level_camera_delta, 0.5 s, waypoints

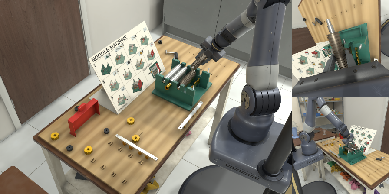R 278 850 1164, -41 86 30, 70 51 -50, 33. Base. Camera 1791, 1 69 73, 100 -1 0

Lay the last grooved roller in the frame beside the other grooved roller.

R471512434511499517468 B500500500
